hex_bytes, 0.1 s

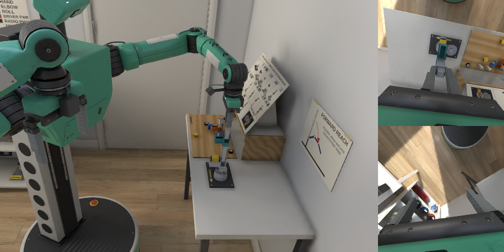R -241 379 516, 1 100 -1, 39 1 92, 110. L 197 608 1016, 1 100 0, -6 0 100, 23. Base. Camera 903, 3 53 85, 100 -6 0

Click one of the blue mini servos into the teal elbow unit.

8008008008008008000007FE7FF7BF800800800CB0800800800
